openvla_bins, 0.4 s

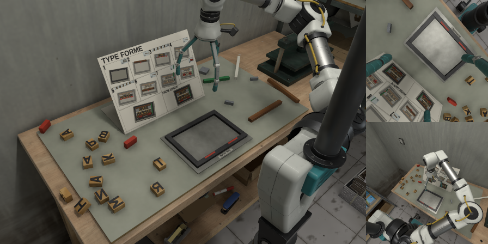R 69 -165 1071, -6 74 67, -57 53 -63, 158, tips 0 -86 199, 74 43 199, -74 43 199. Base. Camera 854, 5 -74 -67

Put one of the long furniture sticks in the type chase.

177 135 160 130 88 91 204 128 135 129 122 124 129 134 124 129 128 128 128
